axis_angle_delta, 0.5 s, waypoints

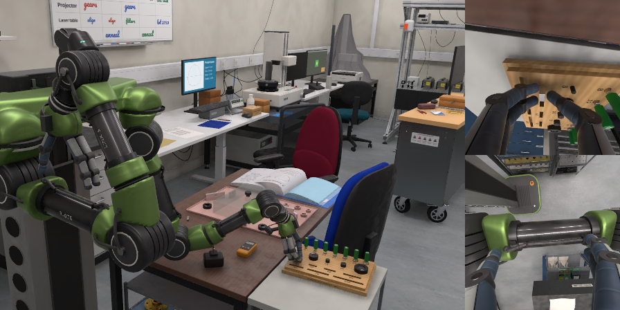R 252 -229 1261, 0 0 -100, 100 0 0, 126, tips 0 -75 146, 12 74 147, -12 74 147. L 532 506 788, 43 -2 -90, 0 100 -2, 11, tips 0 15 145, 12 -13 146, -12 -13 147. Base. Camera 978 -837 1586, -45 84 -29, 88 48 3

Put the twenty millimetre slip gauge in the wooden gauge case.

right position: 0.0 0.0 0.0; rotation: -0.31 0.95 0.02 0.1
left position: -0.2 0.2 2.3; gripper: 1.4; thumb: 0.0 0.0 0.0; index: 0.0 -0.5 0.2; middle: 0.0 -0.1 0.0
